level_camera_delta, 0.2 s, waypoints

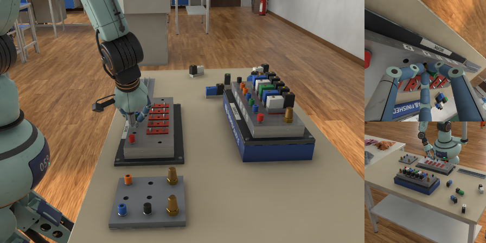R -140 406 838, -2 89 46, -2 -46 89, 10, tips 0 -12 145, 12 7 146, -12 6 146. Base. Camera 1294, -1 44 90, 100 2 0

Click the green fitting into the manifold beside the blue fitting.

R501504500500500500496i497498498m503499499
